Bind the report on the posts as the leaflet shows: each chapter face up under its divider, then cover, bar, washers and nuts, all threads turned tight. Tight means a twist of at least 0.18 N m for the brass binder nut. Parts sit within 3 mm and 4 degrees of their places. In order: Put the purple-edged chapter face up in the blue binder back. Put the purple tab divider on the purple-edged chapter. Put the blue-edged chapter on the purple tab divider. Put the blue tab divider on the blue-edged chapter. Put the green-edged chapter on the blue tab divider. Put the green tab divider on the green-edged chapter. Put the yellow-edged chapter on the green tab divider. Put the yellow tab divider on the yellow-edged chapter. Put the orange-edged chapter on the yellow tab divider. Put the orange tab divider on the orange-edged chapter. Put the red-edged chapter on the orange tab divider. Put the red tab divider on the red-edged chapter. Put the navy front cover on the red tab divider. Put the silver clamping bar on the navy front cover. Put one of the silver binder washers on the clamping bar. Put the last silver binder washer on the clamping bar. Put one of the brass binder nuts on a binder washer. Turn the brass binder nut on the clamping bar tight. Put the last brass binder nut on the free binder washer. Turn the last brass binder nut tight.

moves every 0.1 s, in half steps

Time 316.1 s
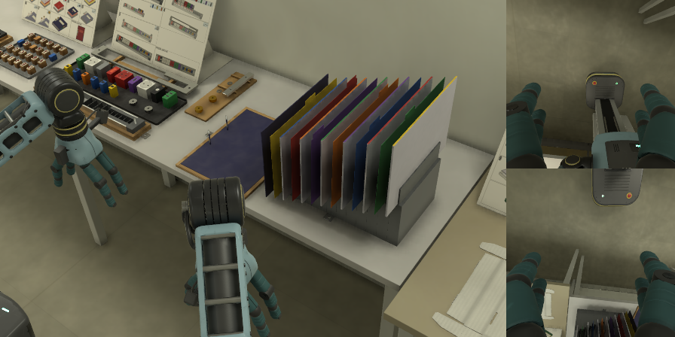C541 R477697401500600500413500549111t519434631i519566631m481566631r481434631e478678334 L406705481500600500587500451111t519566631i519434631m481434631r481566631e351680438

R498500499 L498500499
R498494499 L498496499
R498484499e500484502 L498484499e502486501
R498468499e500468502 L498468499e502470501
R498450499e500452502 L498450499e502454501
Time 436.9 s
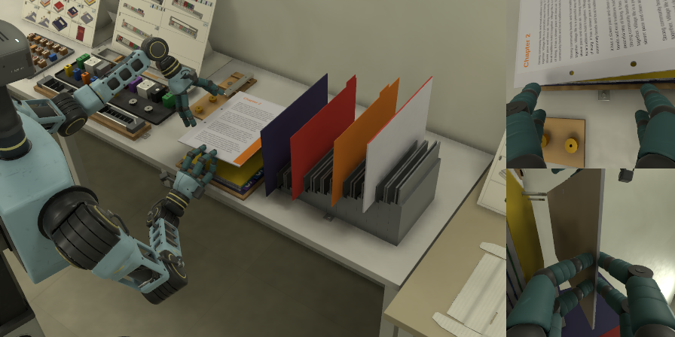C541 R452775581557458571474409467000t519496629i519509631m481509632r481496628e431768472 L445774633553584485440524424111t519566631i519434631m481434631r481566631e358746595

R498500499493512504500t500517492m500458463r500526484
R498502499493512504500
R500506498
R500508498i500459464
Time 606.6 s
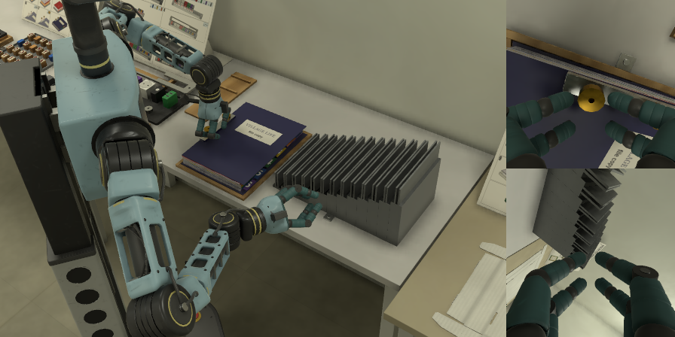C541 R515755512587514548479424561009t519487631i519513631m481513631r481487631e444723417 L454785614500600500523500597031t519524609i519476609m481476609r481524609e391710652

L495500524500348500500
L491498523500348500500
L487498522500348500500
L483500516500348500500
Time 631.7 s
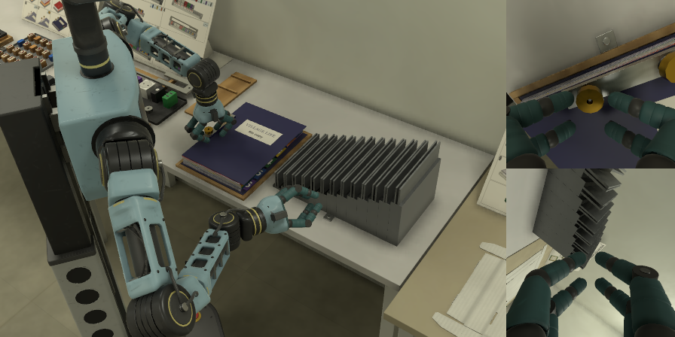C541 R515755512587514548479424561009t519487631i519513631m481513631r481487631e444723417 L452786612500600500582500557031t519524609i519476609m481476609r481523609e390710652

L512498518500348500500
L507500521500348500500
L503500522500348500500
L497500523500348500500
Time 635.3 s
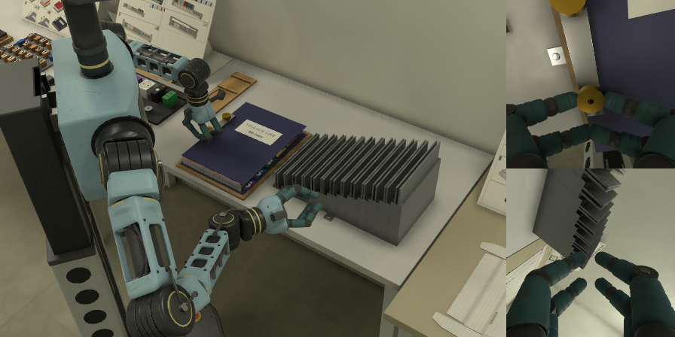C541 R515755512587514548478424561009t519487631i519513631m481513631r481487631e444723417 L445786613500600500559500419019t519518608i519482608m481494604r481506604e377719645

L493498522500642500500t500489493i500517489m500507495r500493495
L497498523500646500500t500489492i500519486m500509493r500491493
L501498522498646500500t500488491i500520484m500510491r500490491
L505498521500646500500
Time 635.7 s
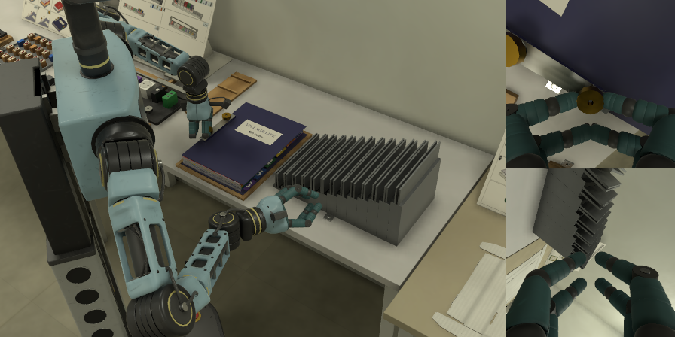C541 R515755512587514548478424561009t519487631i519513631m481513631r481487631e444723417 L444786616500600500482500402017t519517608i519483608m481495604r481505604e380709651

L509498520500646500500m500510491r500490491
L514498517500648500500
L518498514498648500500
L519498510498648500500
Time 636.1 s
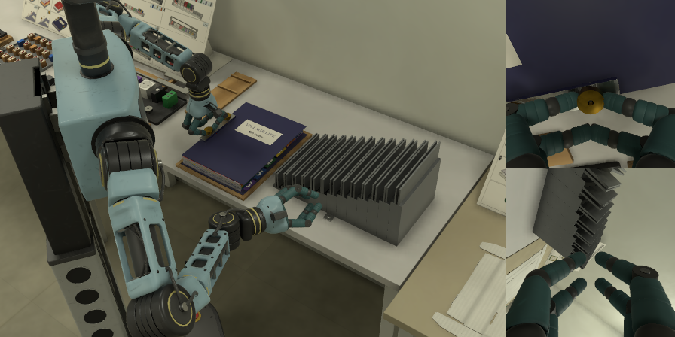C541 R515755512587514548479424561009t519487631i519513631m481513631r481487631e444723417 L447786620500600500415500447017t519517608i519483608m481495604r481505604e383706652

L522498505500648498500
L523498501500646498500
L521498495500646498500
L520498491500646500500
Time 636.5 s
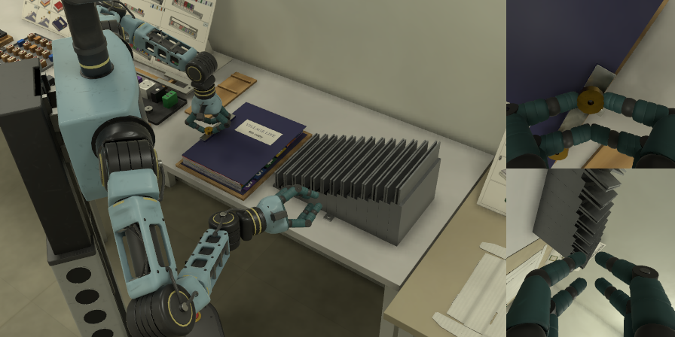C541 R515755512587514548479424561009t519487631i519513631m481513631r481487631e444723417 L450787620500600500403500526017t519517608i519483608m481495604r481505604e385708652

L520498487500648500500
L516498482500648500500
L511498479500648500500
L507498476500648500500
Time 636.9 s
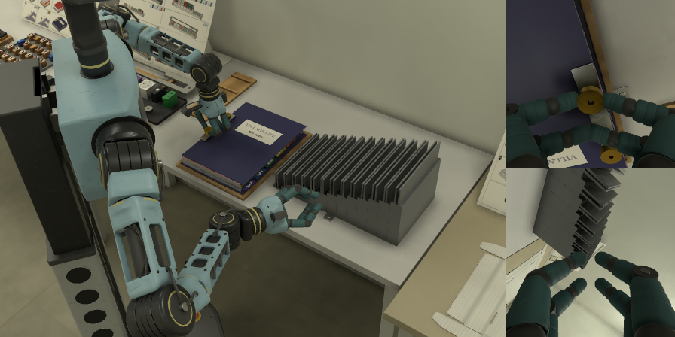C541 R515755512587514548479424561009t519487631i519513631m481513631r481487631e444723417 L453787618500600500454500589017t519517608i519483608m481495604r481505604e387711651

L502498475500648500500
L498498476500648500500
L493498477500646500500
L489498478500646500500
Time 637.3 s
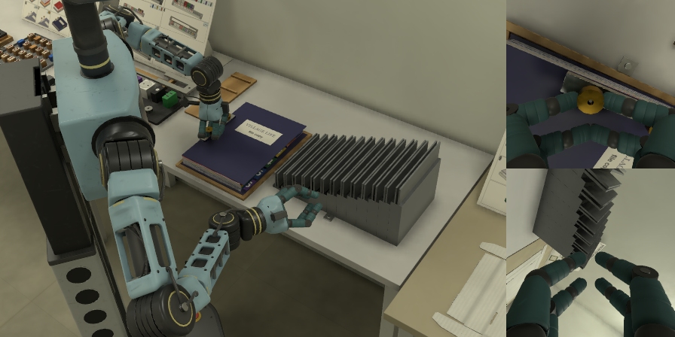C541 R515755512587514548479424561009t519487631i519513631m481513631r481487631e444723417 L453787614500600500535500594017t519517608i519483608m481495604r481505604e390712651

L483498481500646500500
L480498484500648500500
L478498487500648500500
L475498491500648500500
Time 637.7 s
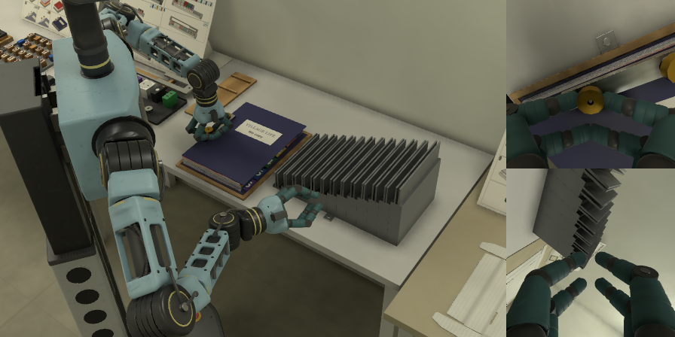C541 R515755512587514548479424561009t519487631i519513631m481513631r481487631e444723417 L451787611500600500593500537017t519517608i519483608m481495604r481505604e390710652

L477498497500642500500
L480498501500622500500
L484498502500594500500
L488498503500558500500t500489493i500517486m500508493r500492493
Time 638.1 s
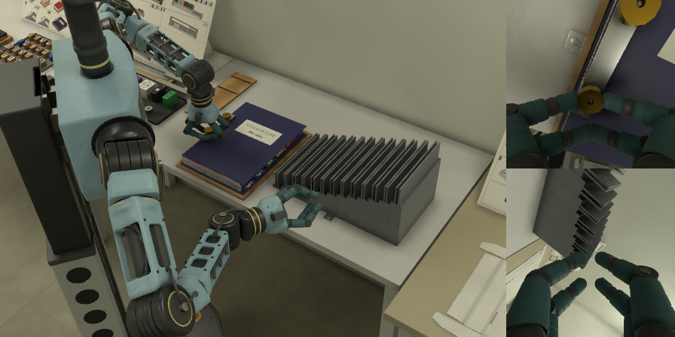C541 R515755512587514548478424561009t519487631i519513631m481513631r481487631e444723417 L448787611500600500595500467017t519517608i519483608m481495604r481505604e389706653

Lt500492496i500514491m500505497r500495497
Lt500494497i500510493m500502499r500498499
L498498499t500493496i500512492m500504498r500496498
Lt500491494i500515489m500506495r500494495
Lt500490493i500516487m500508493r500492493
Lt500488492i500518486m500509492r500490492
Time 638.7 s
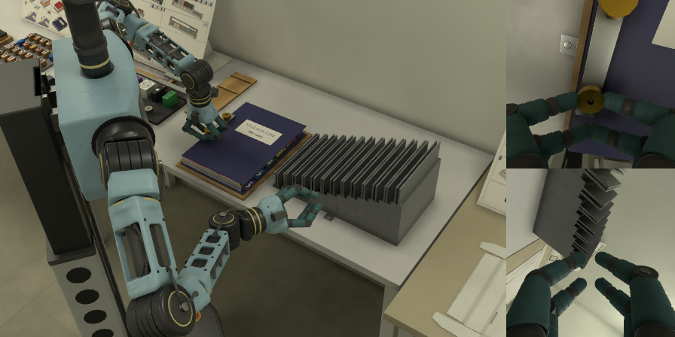C541 R515755512587514548479424561009t519487631i519513631m481513631r481487631e444723417 L447787611500600500590500456018t519517608i519483609m481495605r481506605e389705653

Lt500491494i500514490m500507494r500493494
Lt500498499i500504498m500502499r500498499
Lt500502500i500499500m500498500r500502500
Lt500504500i500496500m500496500r500504500
Lt500505500i500495500m500493501r500507501
Lt500508502i500492501m500486503r500514503
Lt500505501i500495500m500486503r500514503
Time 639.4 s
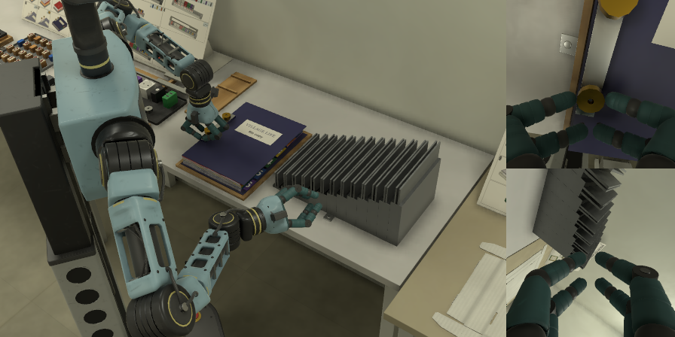C541 R515755512587514548479424561009t519487631i519513631m481513631r481487631e444723417 L447786611500600500590500456029t519523609i519478609m481488606r481512606e389705653

Lt500501500i500498500m500489503r500511503
hold
Li500501500m500497501r500503501
L500500500500490500500
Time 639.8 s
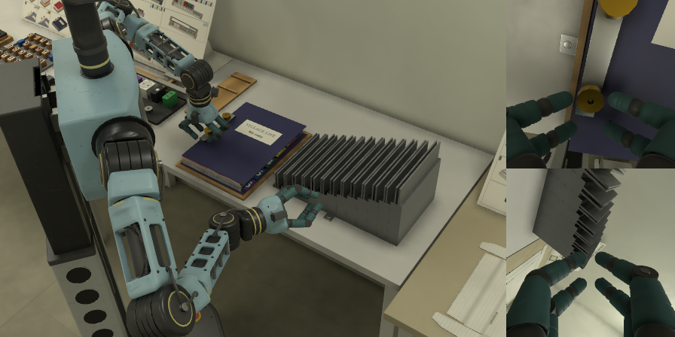C541 R515755512587514548479424561009t519487631i519513631m481513631r481487631e444723417 L447786611500600500590500456032t519524609i519475609m481477609r481523609e389705653

L507500496500450500500
L514498497500404500500
L520498497500370500500
L521498501500354500500
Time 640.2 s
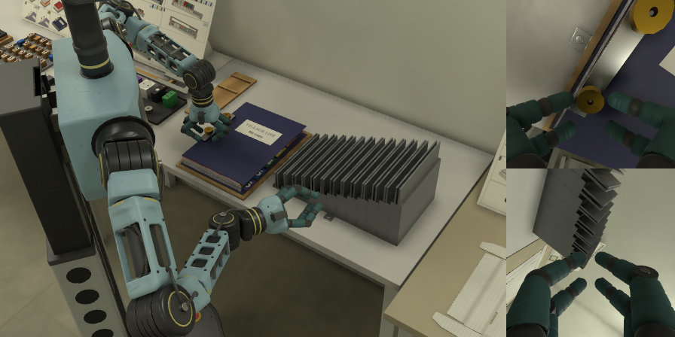C541 R515755512587514548479424561009t519487631i519513631m481513631r481487631e444723417 L449786611500600500600500496032t519524609i519476609m481477609r481523609e390708653

L520500506500350500500
L519498510500348500500
L516498515500348500500
L514500517500348500500
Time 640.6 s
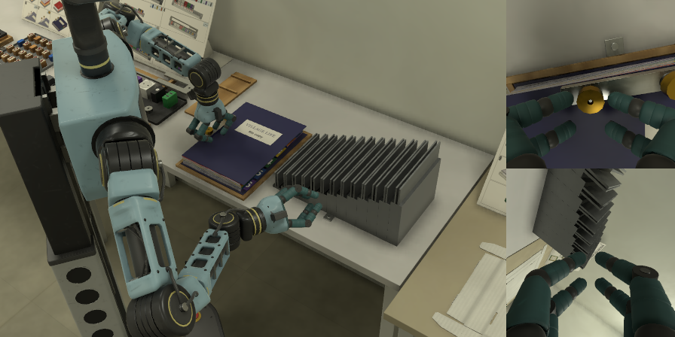C541 R515755512587514548479424561009t519487631i519513631m481513631r481487631e444723417 L452786613500600500569501572032t519524609i519476609m481477609r481523609e390711652

L509500520502348500500
L505500521502348500500
L497500523500350500500
L493498522500350500500
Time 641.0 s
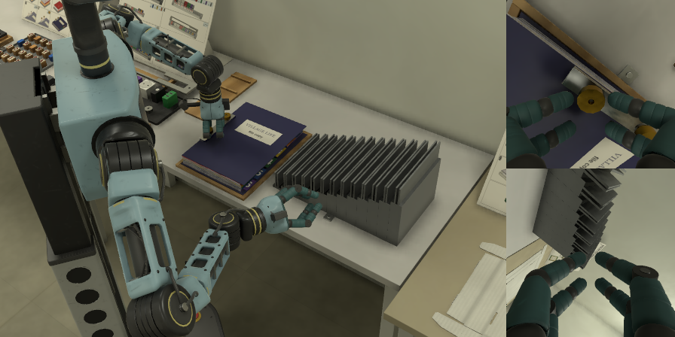C541 R515755512587514548478424561009t519487631i519513631m481513631r481487631e444723417 L454787616500600500490500600032t519524609i519476609m481477609r481523609e389711652

L489498521500350500500
L484498518500348500500
L481500515500348500500
L478500511500348500500
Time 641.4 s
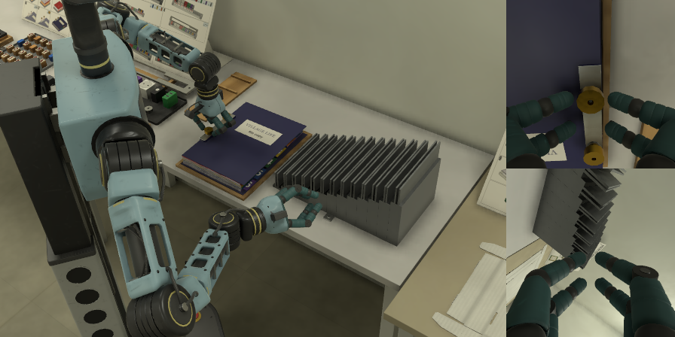C541 R515755512587514548478424561009t519487631i519513631m481513631r481487631e444723417 L452786619500600500419500558032t519524609i519476609m481477609r481523609e386708652

L477500505500348502500
L476498502500348502500
L474498496500348500500
L475498491500350500500
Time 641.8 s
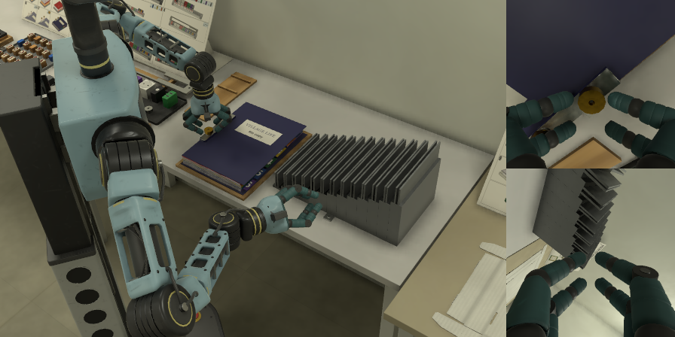C541 R515755512587514548478424561009t519487631i519513631m481513631r481487631e444723417 L448786620500600500403500477032t519524609i519476609m481477609r481523609e384705653

L478498487500350500500
L482500484500360500500
L487500487500400500500
Lt500495500i500505500m500505500r500495500
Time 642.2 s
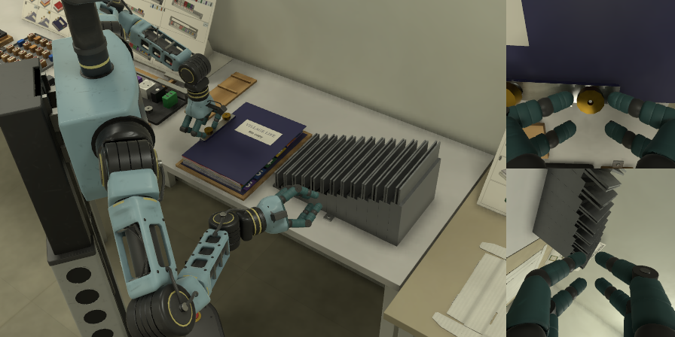C541 R515755512587514548478424561009t519487631i519513631m481513631r481487631e444723417 L445786618500600500447500415032t519524609i519476609m481477609r481523609e383703653

L495498497500480500500
Lt500495500i500505500
Lt500495500i500505500m500505500r500495500
Lt500495500i500505500m500505500r500495500
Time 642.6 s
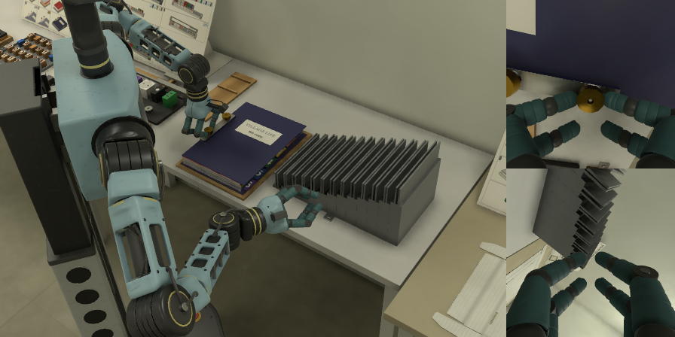C541 R515755512587514548479424561009t519487631i519513631m481513631r481487631e444723417 L445786618500600500455500411021t519518609i519481609m481482609r481518609e383703653

Lt500501500i500500499
L500500500i500499499m500505500r500495500
Lm500505500r500495500
Lt500499499i500501499m500502500r500498500
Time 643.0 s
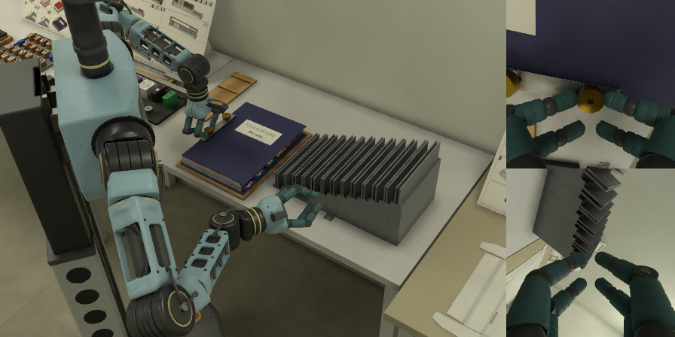C541 R515755512587514548479424561009t519487631i519513631m481513631r481487631e444723417 L445786618500600500455500411023t519519609i519480609m481487609r481513609e383703653

Lt500493496i500510494m500506495r500494495
Lt500488492i500517488m500512489r500488489
Lt500486490i500520484m500516485r500484485
Li500519485m500512490r500488490
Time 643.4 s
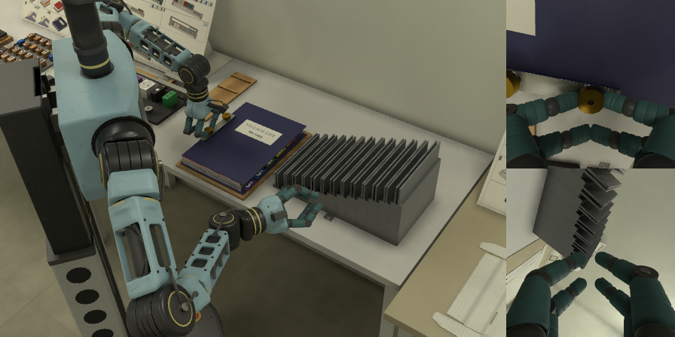C541 R515755512587514548479424561009t519487631i519513631m481513631r481487631e444723417 L445787618500600500454500411017t519517608i519483608m481495603r481505603e383703653

Lt500486491i500520485m500510493r500490493
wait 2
L498498500500510500500
L503498505500552500500
L509498512500598500500
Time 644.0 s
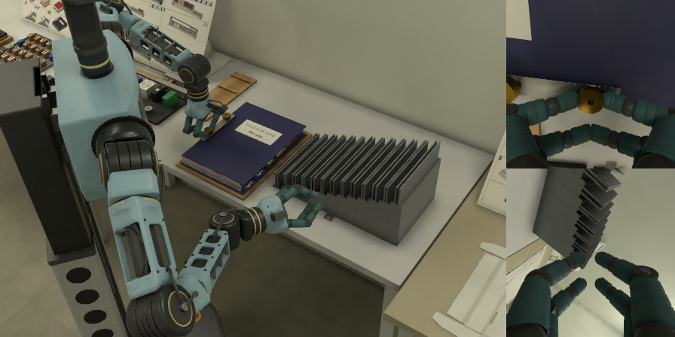C541 R515755512587514548479424561009t519487631i519513631m481513631r481487631e444723417 L445787618500600500442500418017t519516608i519483608m481495604r481505604e383703653

L515498513500634500500
L519498512500648500500
L522498507500654500500
L523498503500654498500
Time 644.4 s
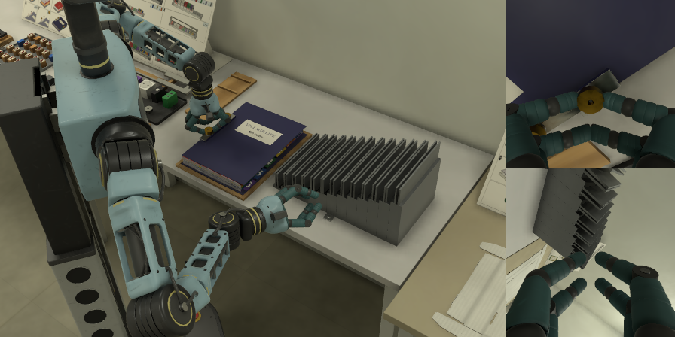C541 R515755512587514548479424561009t519487631i519513631m481513631r481487631e444723417 L448787620500600500401500486017t519516608i519483608m481495604r481505604e385705653

L524498496500656498500
L521498493500650500500
L518498490500628500500
L512498491500600500500
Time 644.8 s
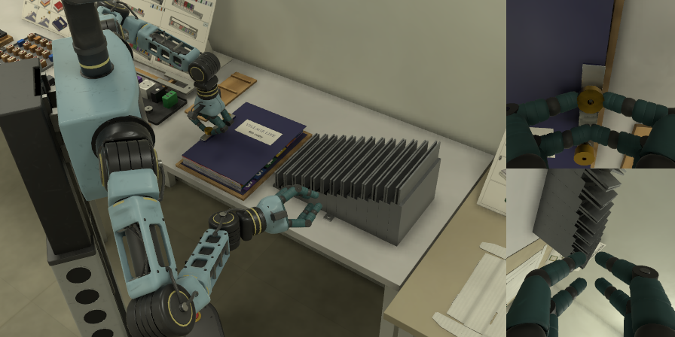C541 R515755512587514548479424561009t519487631i519513631m481513631r481487631e444723417 L452787619500600500421500561017t519516608i519483608m481495604r481505604e386708652

L506498492500562500500
hold
hold
hold
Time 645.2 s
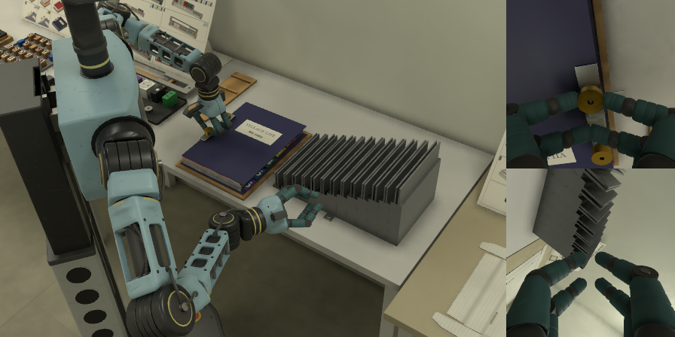C541 R515755512587514548478424561009t519487631i519513631m481513631r481487631e444723417 L453787619500600500434500575017t519516608i519483608m481495604r481505604e387709652

hold
L500498498500508500500
L502498491500548500500
L507498486500584500500
L505498486500580500500
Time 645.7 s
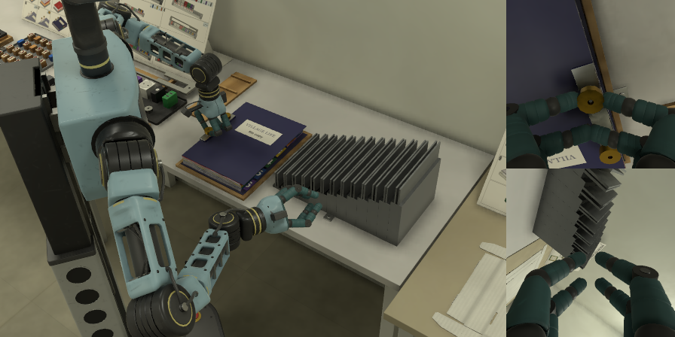C541 R515755512587514548479424561009t519487631i519513631m481513631r481487631e444723417 L453787618500600500450500587017t519516608i519483608m481495604r481505604e388710652

L502498491500552500500
L501498496
hold
hold
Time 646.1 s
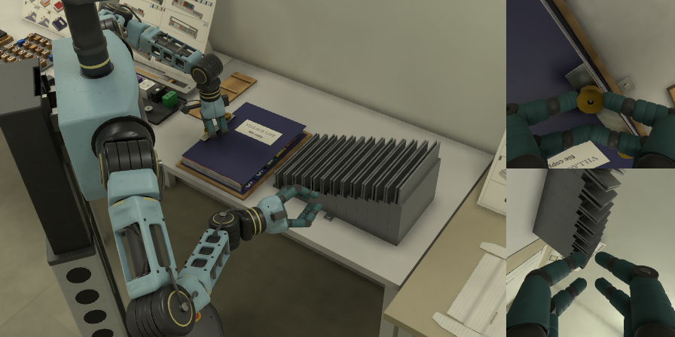C541 R515755512587514548478424561009t519487631i519513631m481513631r481487631e444723417 L454787617500600500471500596017t519516608i519483608m481495604r481505604e389711652

hold
L500498492500546500500
L501498485500586500500
L501498485500584500500
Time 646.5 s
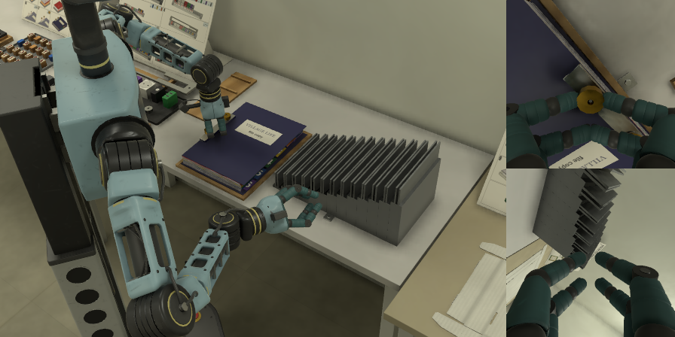C541 R515755512587514548479424561009t519487631i519513631m481513631r481487631e444723417 L454787616500600500489500599017t519516608i519483608m481495604r481505604e389711652

L500498490500554500500
hold
hold
hold
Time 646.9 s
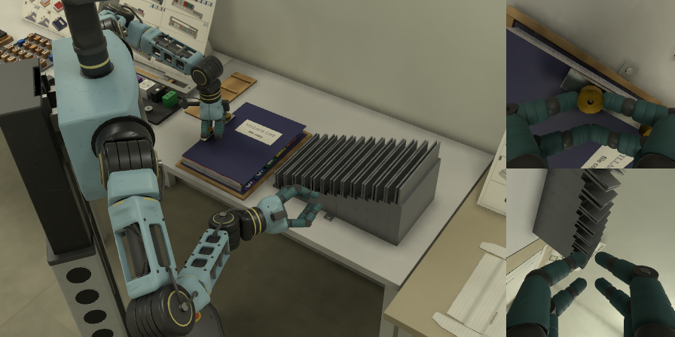C541 R515755512587514548478424561009t519487631i519513631m481513631r481487631e444723417 L454787615500600500512500599017t519516608i519483608m481495604r481505604e390711652

hold
L496498491500546500500
L494500485500586500500
L494500485500584500500
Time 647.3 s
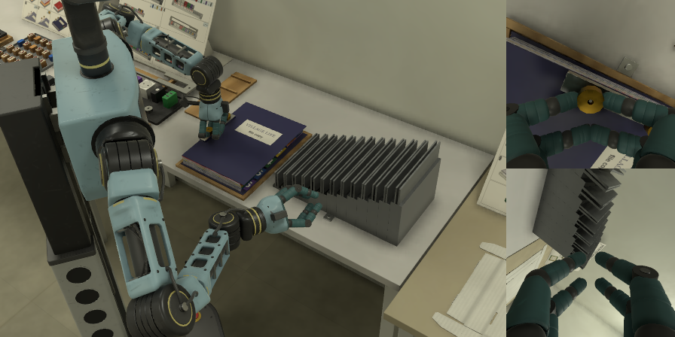C541 R515755512587514548479424561009t519487631i519513631m481513631r481487631e444723417 L454787614500600499531500595017t519516608i519483608m481495604r481505604e390711652

L496498491500552500500
hold
hold
hold
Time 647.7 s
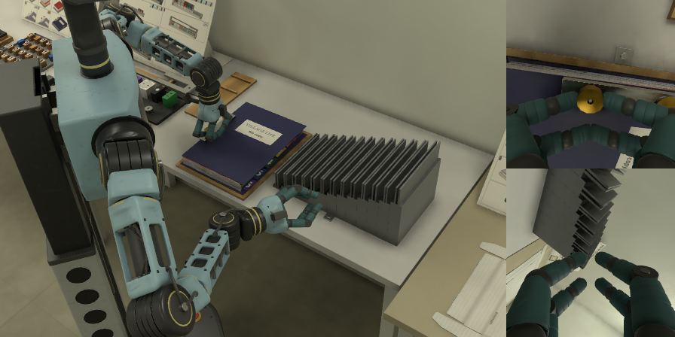C541 R515755512587514548479424561009t519487631i519513631m481513631r481487631e444723417 L453787613500600499551501586017t519516608i519483609m481495604r481505604e390711652

hold
hold
Lt500487491i500520483
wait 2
L494498493502534500500
L491498490502562500500
L491498490500560500500
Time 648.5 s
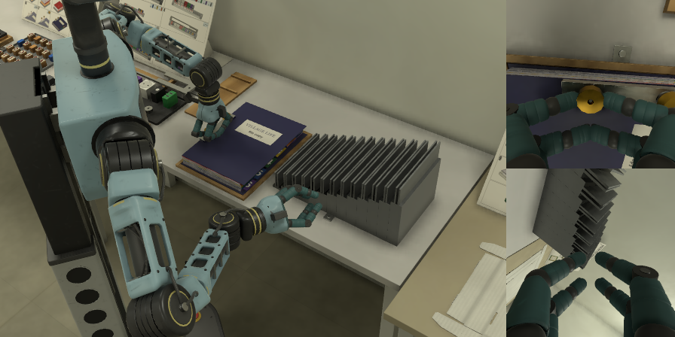C541 R515755512587514548479424561009t519487631i519513631m481513631r481487631e444723417 L453787613500600500561500579018t519517608i519483609m481495604r481505604e390711652

L494498493500538500500
hold
hold
L493498504500502500500
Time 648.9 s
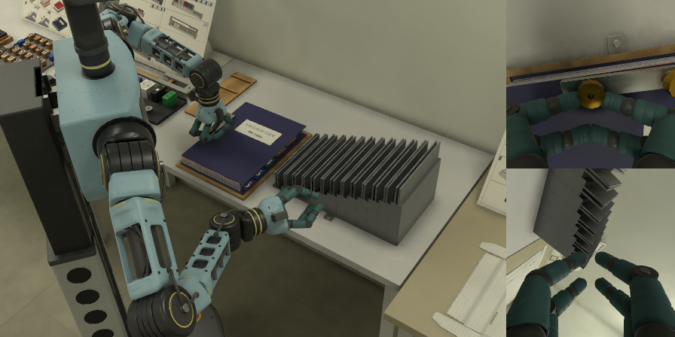C541 R515755511587514548479424561009t519487631i519513631m481513631r481487631e444723416 L453786611500600500574500568015t519516608i519484608m481495604r481505604e391711652

hold
Lt500488492i500518485m500509493r500491493
Lt500494496i500510493m500505496r500495496
Lt500500499i500500499m500500499r500500499
Lt500502500i500498500m500498500r500502500
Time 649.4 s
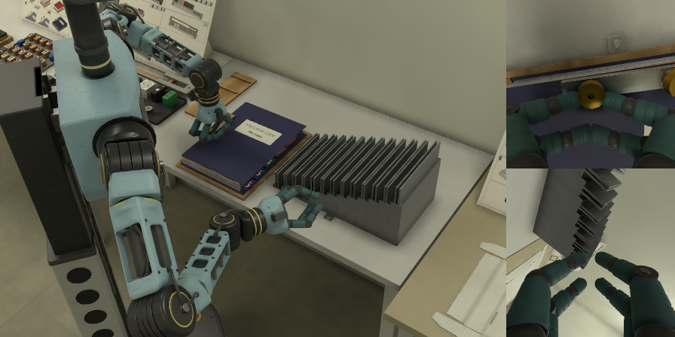C541 R515755511587514548479424561009t519487631i519513631m481513631r481487631e444723417 L453786611500600500574500567017t519517608i519484609m481494604r481506604e391711652

Lt500504500i500496500m500496500r500504500
Lt500508501i500492501m500486502r500514502
Lt500509503i500490502m500484504r500515504
Li500493501m500486504r500514504
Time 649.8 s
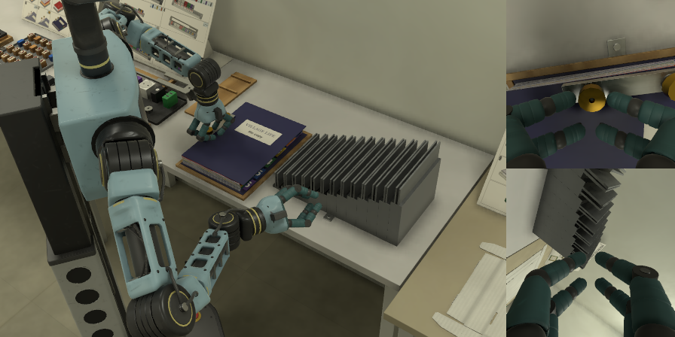C541 R515755512587514548478424561009t519487631i519513631m481513631r481487631e444723417 L452786612500600500574500567032t519525609i519477610m481484606r481516606e390711652

L500500500t500501500i500498500m500491503r500509503
Lm500495502r500505502
hold
hold
hold
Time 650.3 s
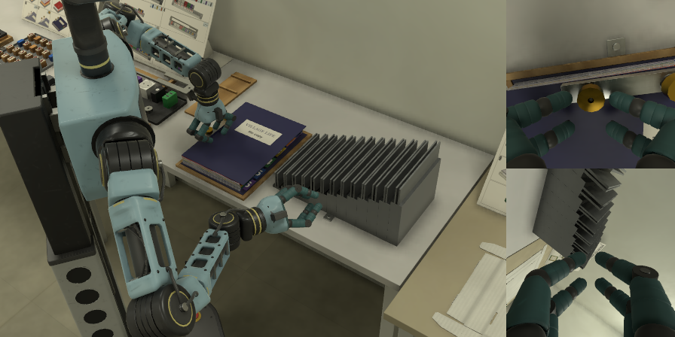C541 R515755512587514548478424561009t519487631i519513631m481513631r481487631e444723417 L452786612500600500574500567034t519525610i519475610m481475609r481525609e390711652

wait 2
L498486499
L498464500
L499442513
L500432537
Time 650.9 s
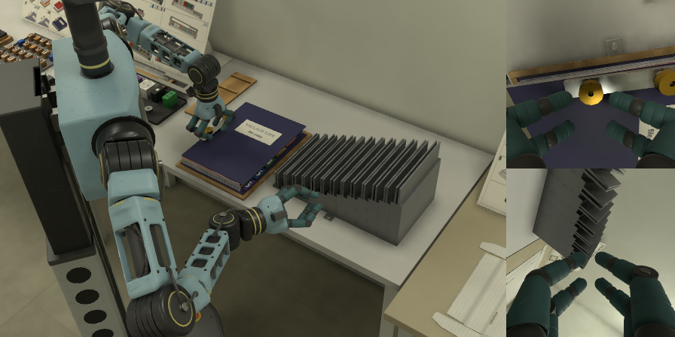C541 R515755512587514548478424561009t519487631i519513631m481513631r481487631e444723417 L452782612500600500574500567034t519525610i519475610m481475609r481525609e390708653

L503428567
L503426592
L505424608
L504422612
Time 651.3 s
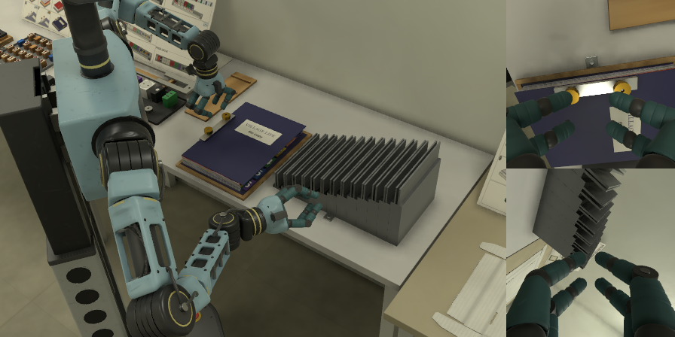C541 R515755512587514548478424561009t519487631i519513631m481513631r481487631e444723417 L453770625500600500574500567034t519525610i519475610m481475609r481525609e386692655

L506428603
L504440587
L502458561
L500476535
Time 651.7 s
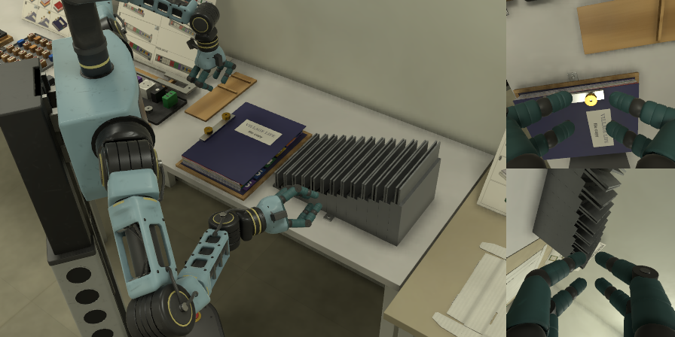C541 R515755512587514548478424561009t519487631i519513631m481513631r481487631e444723417 L454760641500600499574500567034t519525610i519475610m481475609r481525609e383680654

hold
hold
L498498499
hold
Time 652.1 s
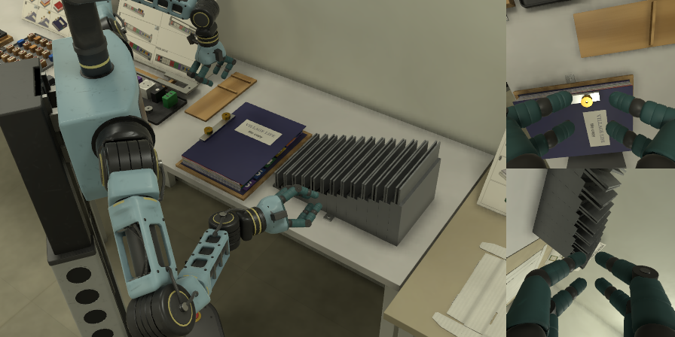C541 R515755512587514548478424561009t519487631i519513631m481513631r481487631e444723417 L454759643500600500574500567034t519525610i519475610m481475609r481525609e383679654

hold
hold
hold
hold
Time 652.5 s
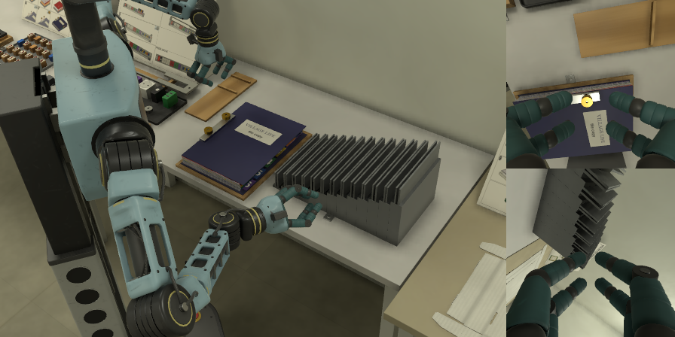C541 R515755512587514548478424561009t519487631i519513631m481513631r481487631e444723417 L454759642500600500574500567034t519525610i519475610m481475609r481525609e383679654

hold
hold
hold
hold
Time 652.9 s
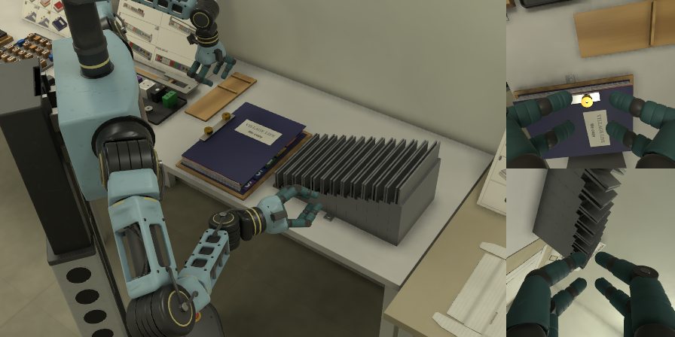C541 R515755512587514548478424561009t519487631i519513631m481513631r481487631e444723417 L454759642500600500574500567034t519525610i519475610m481475609r481525609e383679654

done
